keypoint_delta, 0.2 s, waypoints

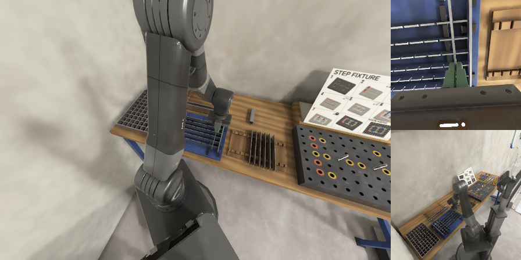R 120 591 424, 1 100 0, 95 -1 -31, 2. Base. Head -32 54. Camera 659, 0 81 58, 100 0 0

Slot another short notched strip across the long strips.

R455500515504500499495500502 B500500500
